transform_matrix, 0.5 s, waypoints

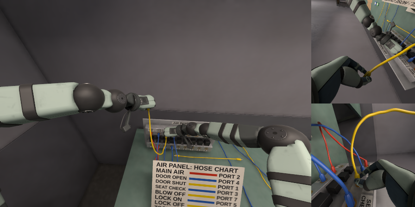R 578 -15 1038, 47 20 -86, -14 98 14, 1, tips 17 30 104, 14 50 105, 6 38 53, -9 36 47. L 520 87 1301, 64 14 -76, -37 92 -14, 3, tips 13 -29 105, 13 -50 105, 5 -38 53, -8 -36 47. Base. Camera 142 10 1598, 81 9 -58, 11 -99 0
right matrix: -0.873 -0.143 0.465 0.578 -0.056 0.979 0.195 -0.015 -0.484 0.144 -0.863 1.038; gripper: 0.001; thumb: 0.017 0.030 0.104; index: 0.014 0.050 0.105; middle: 0.006 0.038 0.053; ring: -0.009 0.036 0.047
left matrix: -0.677 -0.365 0.639 0.520 -0.368 0.920 0.136 0.087 -0.637 -0.143 -0.757 1.301; gripper: 0.003; thumb: 0.013 -0.029 0.105; index: 0.013 -0.050 0.105; middle: 0.005 -0.038 0.053; ring: -0.008 -0.036 0.047
base: 0.000 0.000 0.000

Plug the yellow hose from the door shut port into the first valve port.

right matrix: -0.841 -0.140 0.523 0.574 -0.042 0.980 0.194 -0.015 -0.539 0.142 -0.830 1.036; gripper: 0.003; thumb: 0.017 0.029 0.104; index: 0.014 0.051 0.105
left matrix: -0.674 -0.380 0.633 0.521 -0.378 0.914 0.147 0.087 -0.635 -0.140 -0.760 1.300; gripper: 0.000; thumb: 0.014 -0.040 0.101; index: 0.015 -0.038 0.101; ring: -0.008 -0.035 0.048
